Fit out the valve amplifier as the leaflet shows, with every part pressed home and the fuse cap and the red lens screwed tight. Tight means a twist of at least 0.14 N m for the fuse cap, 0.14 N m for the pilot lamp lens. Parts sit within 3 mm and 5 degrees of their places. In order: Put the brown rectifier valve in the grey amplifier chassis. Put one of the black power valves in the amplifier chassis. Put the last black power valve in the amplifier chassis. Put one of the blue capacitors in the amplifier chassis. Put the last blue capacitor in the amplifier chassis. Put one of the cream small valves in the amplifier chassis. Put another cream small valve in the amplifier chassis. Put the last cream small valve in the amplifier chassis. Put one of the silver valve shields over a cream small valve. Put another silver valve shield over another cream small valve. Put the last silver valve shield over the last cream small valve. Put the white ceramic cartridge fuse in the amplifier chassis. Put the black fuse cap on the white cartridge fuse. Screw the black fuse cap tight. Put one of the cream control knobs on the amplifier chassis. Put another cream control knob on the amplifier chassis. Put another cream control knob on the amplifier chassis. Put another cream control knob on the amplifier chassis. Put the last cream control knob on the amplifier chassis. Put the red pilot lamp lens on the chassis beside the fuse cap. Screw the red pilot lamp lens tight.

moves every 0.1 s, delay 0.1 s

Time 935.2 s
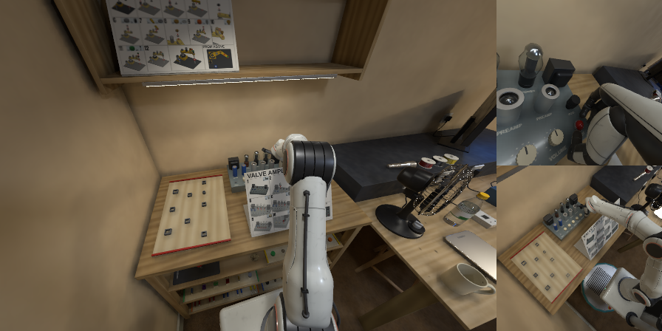C538 R555669445501600500566499575018t524539654i524595656m509562605r486557593l469556585e530557325

hold
hold
R500501499
hold
R500499499
Ri499500501
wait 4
Rt501502500i500499500
Rt501505500i501495500
hold
Rt500499500i501495500
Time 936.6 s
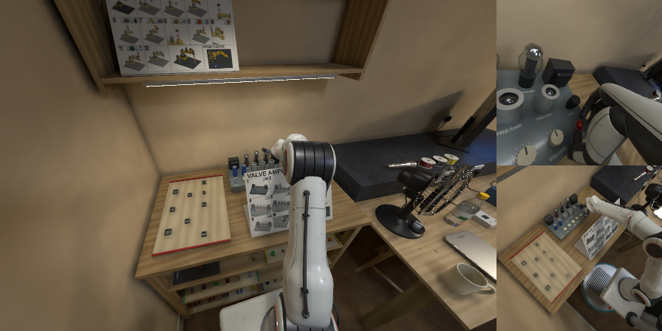C538 R555669445501600500566499575016t524541654i524593656m509562605r486557593l469556585e530557325

Ri500495500
hold
Ri500495500
Ri501496500
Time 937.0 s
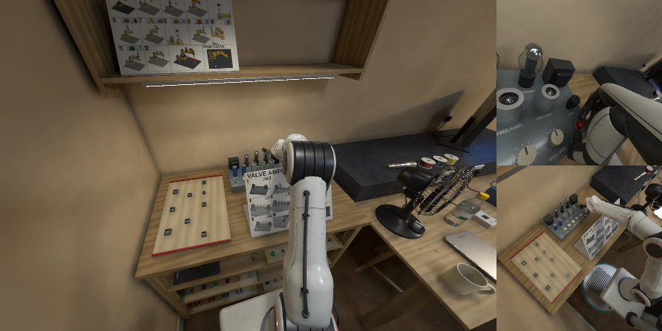C538 R555669445501600500566499575013t524540654i525587656m509562605r486557593l469556585e530557325

Rt500502500i500500501
R499500499t500504499i500499499m500500499l501500499
R499501499t500507499i500496498m500500496r500500496l501500496
Rt501508498i501494497m500499495
Rm500500495r500500496l501501496
Rt501507498i501494498m500500495r500500496l501501496
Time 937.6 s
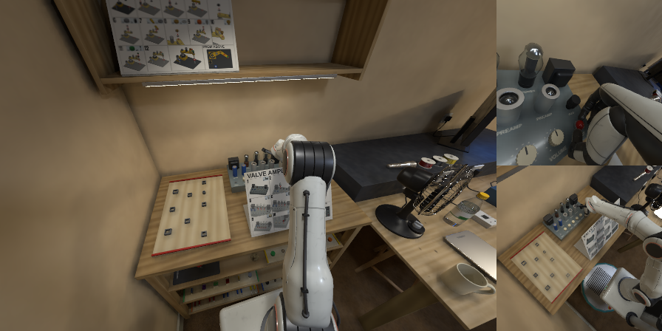C538 R555669445501600500566499575010t524542654i525585656m509562601r486557590l470556582e530557325

Rt501507498m500500496r500500496
R500501499m500500496r499501496l500501497
Rm500500496r499501496l500501497
hold
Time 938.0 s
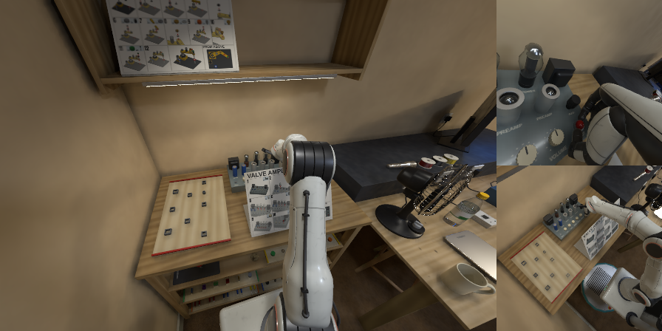C538 R555669445501600501566499575009t524543654i525585656m509562596r486557586l470557577e530557325

R500500499m500500496r500501496l500501497
hold
R500501499m500501497r500502498l500501497
hold
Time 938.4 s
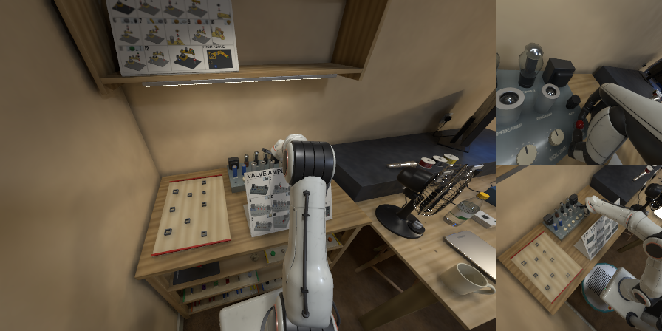C538 R555669445501600501566499575009t524543654i525585656m509562591r486558581l469559574e530557325

Rm500502498r499502499
R500500499
hold
hold
R500501499
hold
hold
R500500499
hold
hold
R500501499
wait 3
R500500499
hold
hold
R500500499500502500500
R500501499500508500500
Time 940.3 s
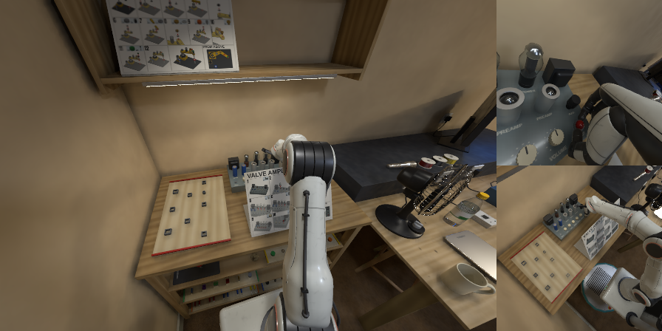C538 R555669445501600500566499575011t524543654i525585656m509564589r485560580l469559572e530557325

R500501499500514500500
R500500499500516500500
R500500499499516500500
R500501499499515499500
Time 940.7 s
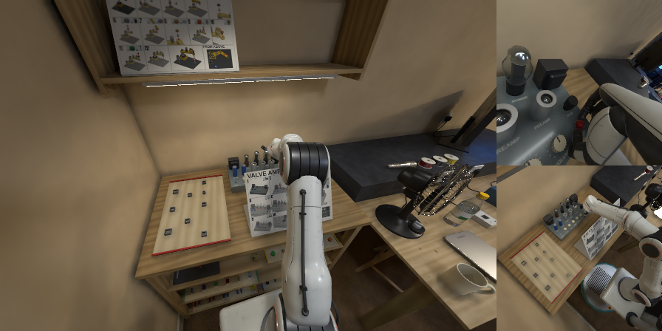C538 R555669445500600501580500561011t524543654i525585656m509564589r485560580l469559572e529559327

R500501500500515499500
R500500499500515500500
R500500499499516500500
R500501500499516500500
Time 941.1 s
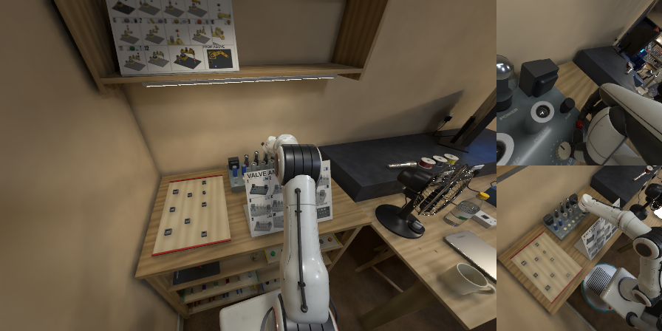C538 R555669445500600501591500541011t522543654i525584656m509564589r485560580l469559572e527562331

R500501499499516499500
R500499499500498500500t508507498r500501499
hold
hold
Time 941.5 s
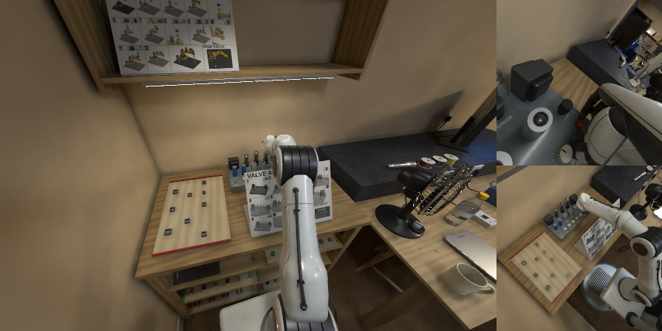C538 R555669445500600501594500534010t519543654i526584656m509564589r485560580l469559572e526564332

hold
hold
R500499499500500500500t504506499i501496499
Rt501502500i500499500
Rt500499500i500501500
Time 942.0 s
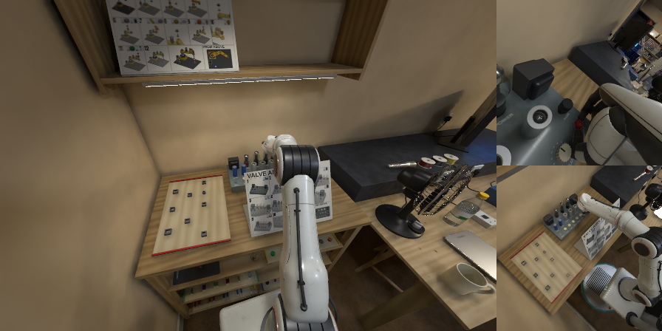C538 R555669444499600501593500537010t522543654i526584656m509564589r486561579l469559572e526563331

Rt500498500
Rt500498500i500502500
Rt500497500i499502500
Rt500496500i499504500
Rt501496500
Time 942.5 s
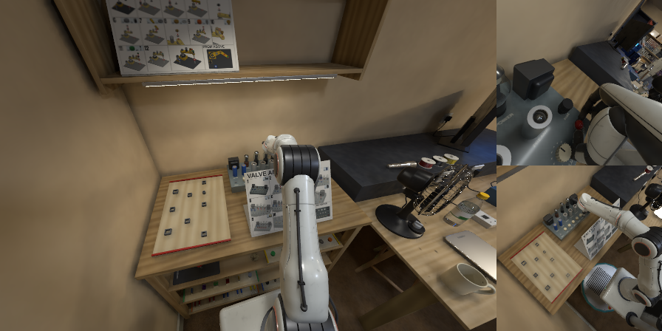C538 R555669444499600501593500537013t521541654i525586656m509564589r486561579l469559572e526563331

Rt501496500
hold
Ri500501500
Rt502497500
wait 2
Rt502498501
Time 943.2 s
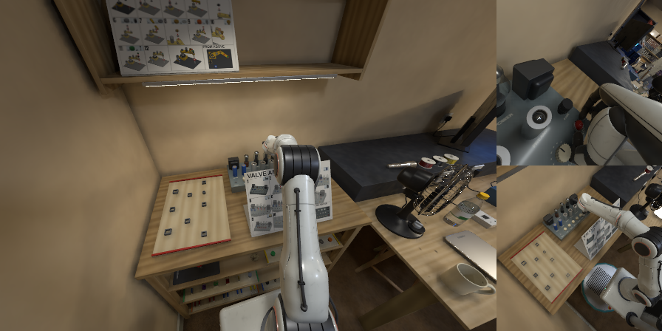C538 R555669444499600501593500537019t521537653i525589655m509564589r486561579l469559572e526564331

Ri500500501
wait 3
Rt502499501
R499499499
hold
hold
R499498500
R499498501500500500500t501500500i499499500
R499499501500499500500
R498499501500499500500
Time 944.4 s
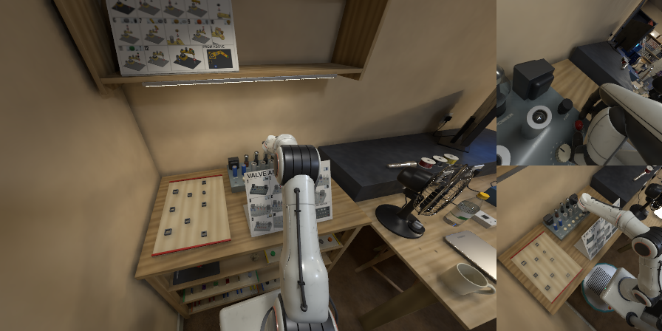C538 R555669445499600501593500538018t521537655i525589656m509564589r486561579l469559572e526563331

hold
R498499501t502499500
R500498500
Rt503499500
hold
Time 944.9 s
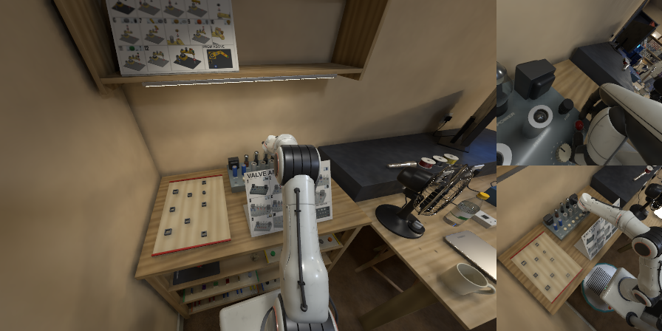C538 R555669445499600501592500539017t520538654i525588656m509564589r486561579l469559572e526563331

Ri500500499
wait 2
Rt504507500i500497501m499497517r500496514l501496513
R500498500
Rt503507500i500497501
Rt503500500i501495500
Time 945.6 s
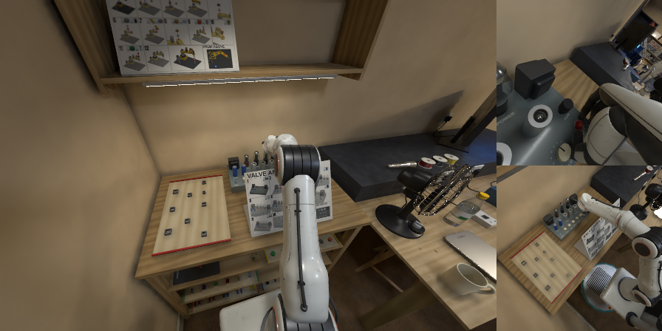C538 R555668445499600501592500539011t522542655i525586656m509561604r486557592l470555584e527563331

R501499499500500500500m500501501
R501500499t502501499i500499499
Rt502505498i500498498m500501498r500501499l500500498
R500500499501500500500t502508498i500496498m500500495r500500496l501500496
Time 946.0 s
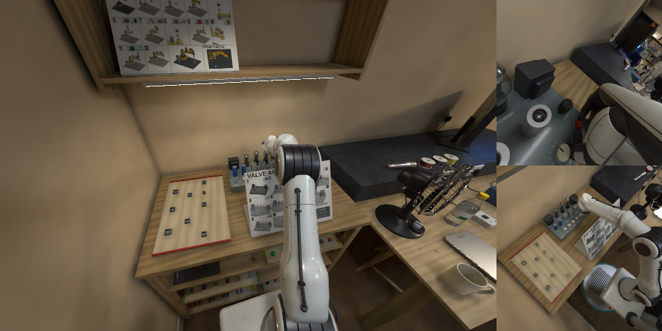C538 R555669445499600501592500539011t523541654i526584656m509562605r486557593l470555585e527563331

R500500499i501495498r500500496l501501496
R500500499t502508498i501494498m500500495r500500496l501501496
Rt502508498m500500496r500500496l501501496
R500501500m500500496r500501496
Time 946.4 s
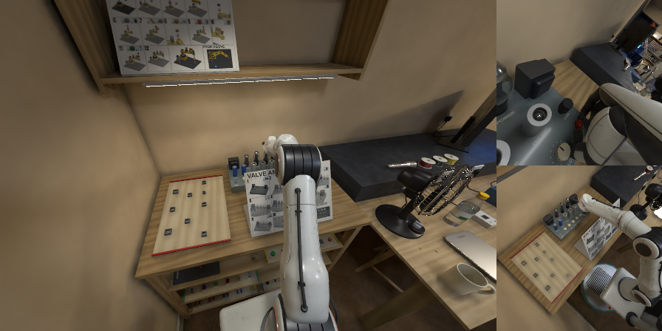C538 R555669444499600502592500540009t523542654i526584656m509562599r486557588l470556580e527563331

Rm500500496r500501496l500501497
R500501499m500500496r500501496l500501497
Rm500500496r500501496l500501497
R500500499m500500496r500501496l500501497
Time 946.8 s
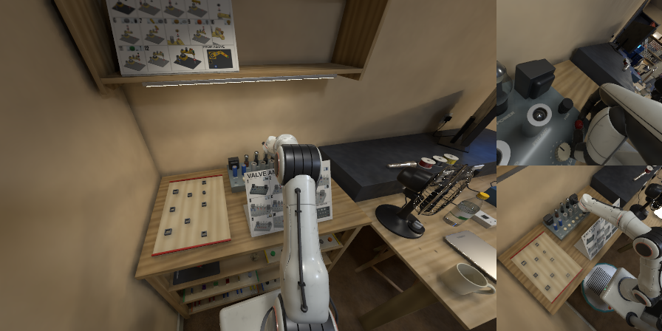C538 R555669445499600502592500539009t523542654i526584656m509562594r486558584l470557576e527563331

hold
Rm500502497r499502498l500501498
hold
R500501499
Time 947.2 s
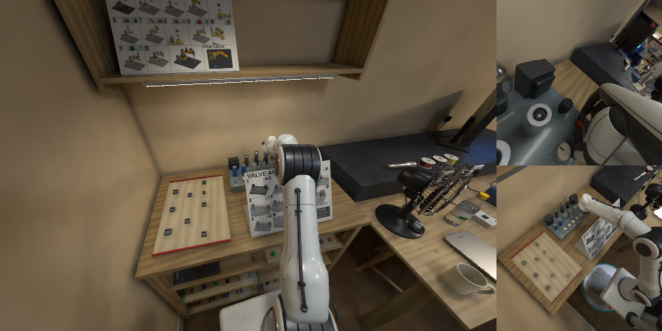C538 R555669444499600502592500539010t523543654i526584656m509563590r486559580l469559572e527563331

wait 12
R500500499500502500500
R500500499500506500500
R500501499500509500500
R500501499500511500500
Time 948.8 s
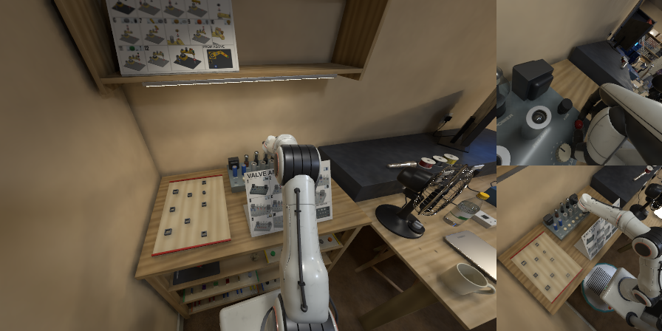C538 R556669443499600502594500535010t521543654i526584656m509564589r485560580l469559572e528563330

R500501499499512500500
R500499499500499500500
hold
hold
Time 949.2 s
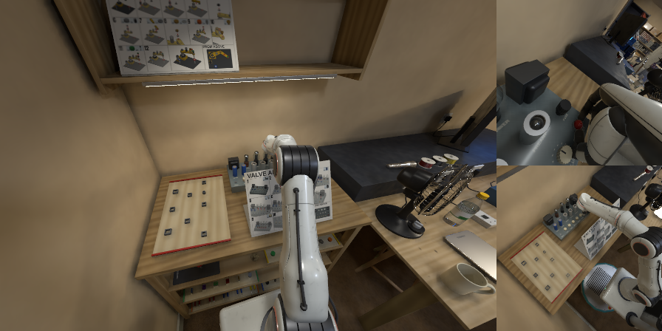C538 R555669444498600503595501531009t521543654i526583656m509564589r485560580l469559572e526564332

hold
hold
R500499499500500500500t505506498i501495498r500501499
Rt502502499i500498499r500501500
Rt499500500i500501500r500499500
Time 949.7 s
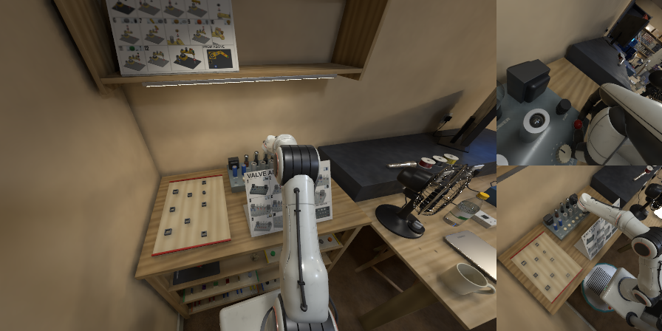C538 R555669444498600503595501532009t521543654i526583656m509564589r485560580l469559572e526563331

Rt499499500r500499500
Rt500498500i500502500
Rt501497500i500502500
Rt500495501i499504500
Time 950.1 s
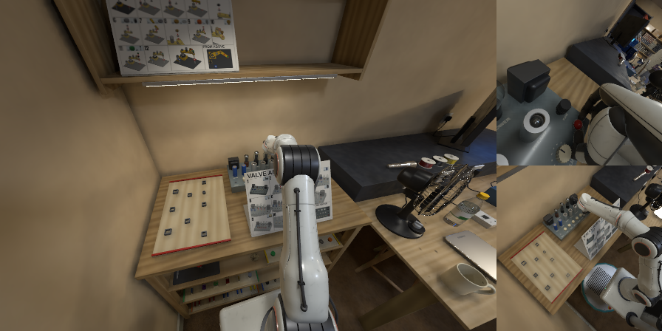C538 R555669444498600502595501532012t520542654i525586656m509564589r486559580l469559572e526563331

Rt500495501i499504500
Rt500495500
Ri500502500
Rt501497500
hold
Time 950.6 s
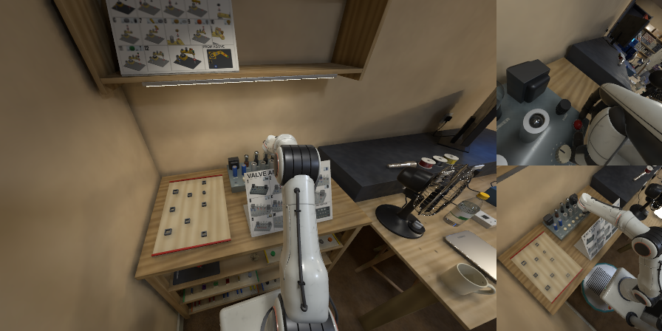C538 R555669444498600502595501532018t520537654i525590656m509564589r486559580l469559572e526563331

Rt502498500i500499500
hold
hold
hold
hold
Rt502499501
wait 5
R499498499
hold
hold
hold
R499499500
R499499501500499500500
R499498502t502499500
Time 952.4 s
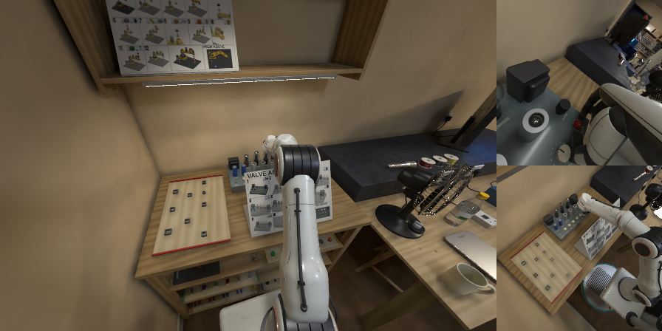C538 R555668444498600502595501532018t521537654i525589656m509564589r486559580l469559572e526563331

R499498502
R498499502
R498498502
R498498502t503500501
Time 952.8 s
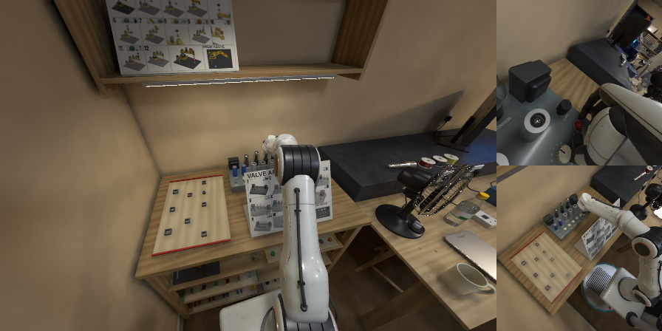C538 R555668444498600502594501533018t520537654i525589656m509564589r486559580l469559572e526563331

Rt504500501
R499499502
hold
Rt506500500
hold
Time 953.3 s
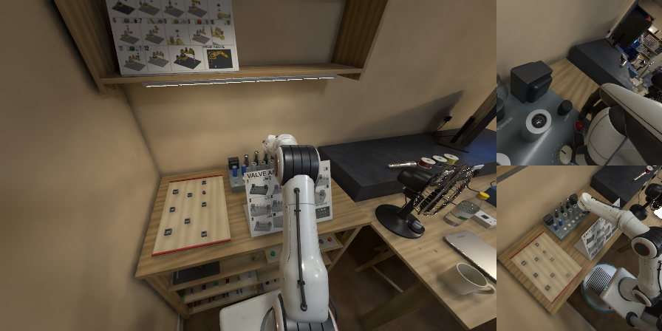C538 R555668445498600502594501534018t518537655i525589656m509564589r486559580l469559572e526564332

hold
R499498500t507507500i500496500m500498517r500498514l501496513
R499498499500501500500t506507500
R500499499t505507500i500496500
R501499499500500500500i500499500m500501503
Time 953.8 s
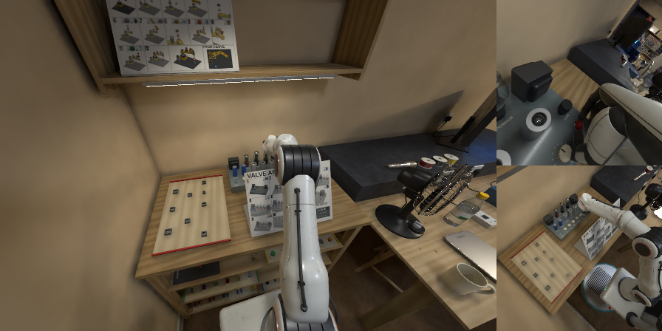C538 R555668445497600503594501535011t520541655i525586656m509561604r486557592l470555584e527563331

Rt504501499i500498499
R500500499t504506497i501493497m500500497r500500497l500501497
R500500499t504512495i502488494m500499495r500500496l501501496
R500500499501500500500t504514495i502487494r500500496
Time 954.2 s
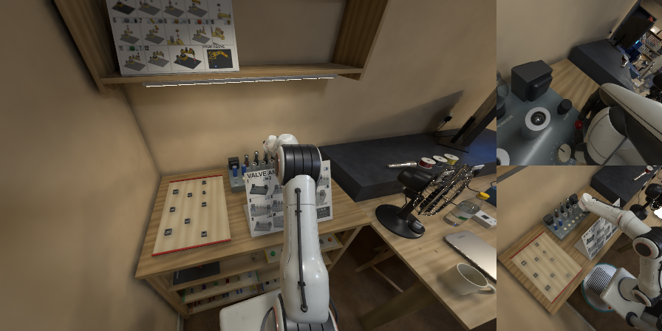C538 R555668444497600503594502535009t522543654i525584656m509562603r486557592l470556583e527563331

Rt504515495i502486494m500500495r500500496l501501496
R500500499m500500495r500500496
Rr500501496l501501497
R500501499m500500496r500501496l500501497
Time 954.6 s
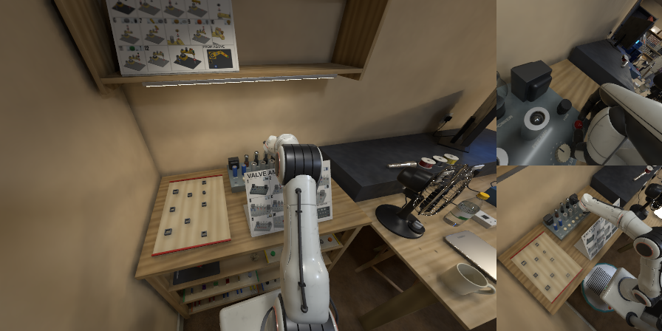C538 R555668444497600504593501536008t522543654i526583656m509561597r486557587l470557578e527562330

Rm500500496r500501496l500501497
hold
R500500499m500501496r500501496l500501497
hold
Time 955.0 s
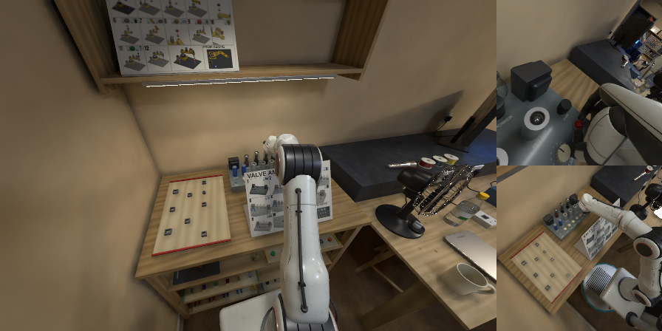C538 R555668444497600504593501536007t522544654i525583656m509561592r486558583l470558575e527562330

R500501498
Rm500502499r499502499l500501499
R500500499
hold
R500501499
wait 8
R500500499
hold
hold
R500501499500502500500
